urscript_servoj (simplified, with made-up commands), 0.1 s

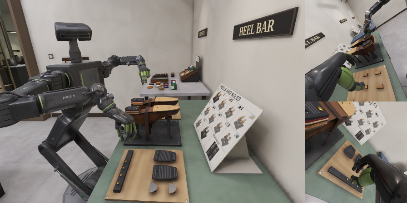R joints 81 69 -83 125 52 -70 45, 458 -273 922, 4 -19 -98, 97 23 0, 14, tips 15 32 125, 24 61 125, 6 62 126, -10 41 66, -22 39 60. L joints 74 111 -69 125 143 -52 -57, 314 317 1032, 19 -28 -94, -51 79 -34, 67, tips 15 -6 124, 24 -88 126, 7 -87 126, -10 -41 66, -22 -39 59. Torso joints 378. Base. Camera 771 -802 1285, -31 89 -32, 95 32 -4
right: servoj([1.4059, 1.2015, -1.4541, 2.1860, 0.9144, -1.2291, 0.7872])
right: rq_move(217)
right: set_thumb([0.015, 0.032, 0.125])
right: set_index([0.024, 0.061, 0.125])
right: set_middle([0.006, 0.062, 0.126])
right: set_ring([-0.010, 0.041, 0.066])
right: set_little([-0.022, 0.039, 0.060])
left: servoj([1.2937, 1.9393, -1.2045, 2.1902, 2.4887, -0.9099, -0.9903])
left: rq_move(78)
left: set_thumb([0.015, -0.006, 0.124])
left: set_index([0.024, -0.088, 0.126])
left: set_middle([0.007, -0.087, 0.126])
left: set_ring([-0.010, -0.041, 0.066])
left: set_little([-0.022, -0.039, 0.059])
set_torso([0.378])
set_base([0.000, 0.000, 0.0000])

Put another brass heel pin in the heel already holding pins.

right: servoj([1.3132, 1.2564, -1.4863, 2.1286, 0.8383, -1.0888, 0.7519])
right: rq_move(216)
right: set_index([0.024, 0.062, 0.125])
right: set_ring([-0.010, 0.041, 0.065])
right: set_little([-0.022, 0.039, 0.059])
left: servoj([1.2933, 1.9390, -1.2054, 2.1901, 2.4882, -0.9094, -0.9906])
left: set_thumb([0.015, -0.007, 0.124])
left: set_middle([0.007, -0.088, 0.126])
left: set_little([-0.021, -0.040, 0.059])
